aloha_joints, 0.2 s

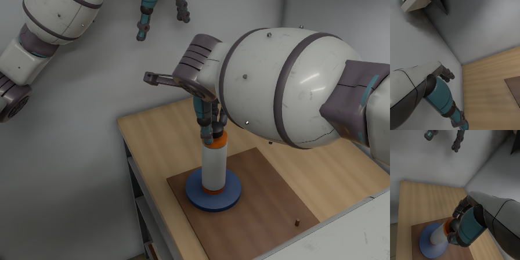R joints 134 28 -110 116 63 -58 73, 662 81 221, 0 -2 -100, 89 45 0, 47, tips 21 24 153, 30 91 155, 6 92 154. L joints 78 42 -17 106 46 -105 24, 762 346 341, 0 0 -100, -100 0 0, 119, tips 21 13 152, 30 -130 154, 6 -130 154. Torso joints 455. Camera 192 -350 767, 52 54 -66, 71 -70 -2
[1.368, 0.725, -0.297, 1.849, 0.799, -1.841, 0.421, 1.00, 0.021, 0.013, 0.152, 0.030, -0.130, 0.154, 0.006, -0.130, 0.154, 2.344, 0.484, -1.920, 2.028, 1.106, -1.009, 1.269, 0.39, 0.021, 0.024, 0.153, 0.030, 0.091, 0.155, 0.006, 0.092, 0.154, 0.455]

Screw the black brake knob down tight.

[1.367, 0.725, -0.298, 1.849, 0.798, -1.841, 0.421, 1.00, 0.021, 0.013, 0.152, 0.030, -0.130, 0.154, 0.006, -0.130, 0.154, 2.360, 0.529, -1.961, 1.991, 1.264, -0.767, 0.863, 0.39, 0.021, 0.023, 0.153, 0.030, 0.091, 0.155, 0.006, 0.091, 0.154, 0.456]
